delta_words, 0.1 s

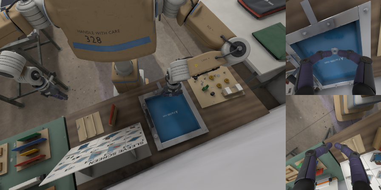R -486 675 299, 0 100 0, 98 0 -17, 4, tips 0 -11 146, 0 10 146. L 107 766 336, 0 100 0, 100 0 5, 12, tips 0 18 130, 0 -11 131. Base. Camera 836, -6 91 41, 100 7 0

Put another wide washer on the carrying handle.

R right 0 tipaway 0 open 1i500500500 L left 52 up 1 near 15 ccw 6 close 12t500494497i500508496 B500500500
